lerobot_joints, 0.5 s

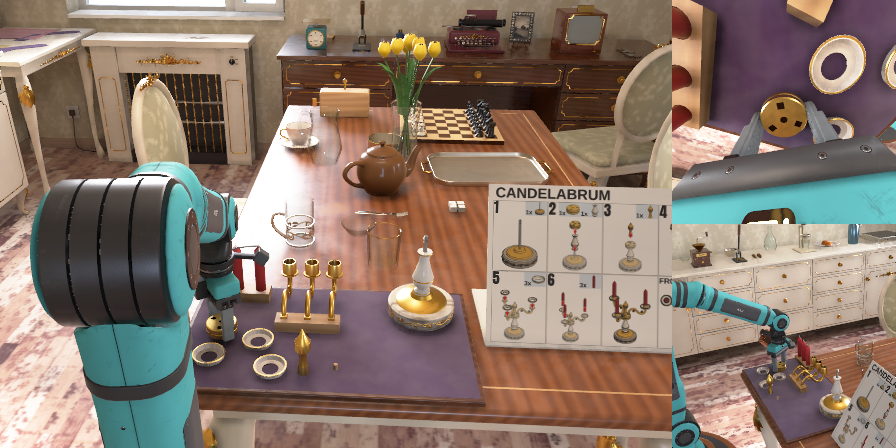R joints 16 -7 126 0 61 -117, 520 -136 28, 0 0 -100, -98 -18 0, 57. Camera -440 -2 730, 83 -31 -46, -35 -94 0
{"j1.pos": 16.5, "j2.pos": -6.9, "j3.pos": 125.5, "j4.pos": 0.1, "j5.pos": 61.2, "j6.pos": -116.7, "grip.pos": 52}

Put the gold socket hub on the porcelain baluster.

{"j1.pos": 20.1, "j2.pos": -8.5, "j3.pos": 121.3, "j4.pos": 0.0, "j5.pos": 66.9, "j6.pos": -115.4, "grip.pos": 43}
